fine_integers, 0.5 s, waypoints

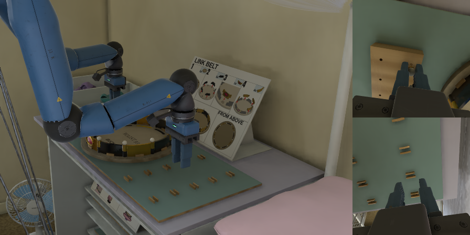R 437 -286 112, 0 0 -100, 0 -100 0, 30. L 570 380 62, 0 0 -100, 0 -100 0, 13. Base. Camera -214 -1191 648, 54 77 -34, 82 -57 2
43678,-28571,11193,-31405,44,20,2984,57047,38046,6225,31405,2,-42,1320,0,0,0

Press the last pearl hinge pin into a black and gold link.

43669,-28578,11198,-31404,43,17,2984,57190,37460,11008,31407,5,-27,19,-1,5,1
